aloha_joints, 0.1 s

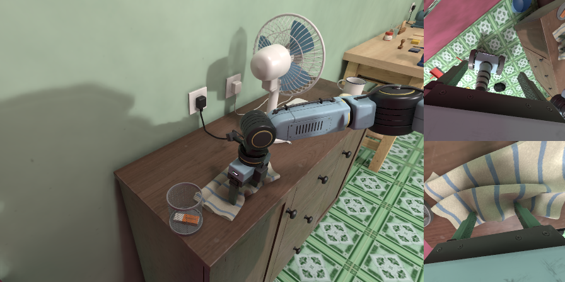R joints 69 53 -76 63 77 -79 54, 529 -476 815, 5 -5 -100, -70 -71 0, 84. L joints 133 1 -105 66 -46 97 -118, 420 -30 1201, 0 0 -100, 0 -100 0, 110. Torso joints 242. Camera 626 23 1337, -1 -81 -58, -100 0 2
[2.314, 0.020, -1.828, 1.149, -0.805, 1.689, -2.064, 1.00, 1.202, 0.932, -1.323, 1.097, 1.340, -1.383, 0.940, 0.76, 0.242]

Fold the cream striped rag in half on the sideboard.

[2.313, 0.015, -1.828, 1.141, -0.805, 1.691, -2.067, 1.00, 1.190, 0.933, -1.323, 1.093, 1.344, -1.366, 0.935, 0.76, 0.242]
